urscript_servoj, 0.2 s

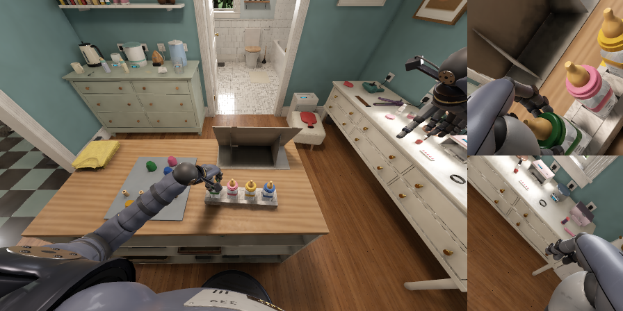R joints 103 56 -92 83 59 -100 85, 603 -452 406, 0 0 -100, 43 -90 0, 96, tips 15 -12 123, 21 106 124, 4 106 125, -13 107 122, -28 104 102. L joints 11 34 -28 121 22 -76 25, 467 174 120, 0 0 -100, -96 27 0, 40, tips 16 -19 124, 24 -73 125, 7 -74 125, -10 -40 62, -21 -40 56. Torso joints 846. Base. Camera 127 17 706, 66 14 -74, 20 -98 0
servoj([1.8042, 0.9730, -1.5986, 1.4443, 1.0226, -1.7418, 1.4891]) # right
rq_move(0) # right
set_thumb([0.015, -0.012, 0.123]) # right
set_index([0.021, 0.106, 0.124]) # right
set_middle([0.004, 0.106, 0.125]) # right
set_ring([-0.013, 0.107, 0.122]) # right
set_little([-0.028, 0.104, 0.102]) # right
servoj([0.1884, 0.6001, -0.4901, 2.1085, 0.3888, -1.3211, 0.4319]) # left
rq_move(149) # left
set_thumb([0.016, -0.019, 0.124]) # left
set_index([0.024, -0.073, 0.125]) # left
set_middle([0.007, -0.074, 0.125]) # left
set_ring([-0.010, -0.040, 0.062]) # left
set_little([-0.021, -0.040, 0.056]) # left
set_torso([0.846])
set_base([0.000, 0.000, 0.0000])

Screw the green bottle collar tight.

servoj([0.2876, 0.7533, -0.5413, 2.0088, 0.8425, -1.1312, -0.0399]) # left
rq_move(187) # left
set_thumb([0.016, -0.036, 0.120]) # left
set_index([0.023, -0.064, 0.123]) # left
set_middle([0.006, -0.064, 0.122]) # left
set_ring([-0.010, -0.040, 0.059]) # left
set_little([-0.021, -0.039, 0.055]) # left
set_base([0.000, 0.000, 0.0001])
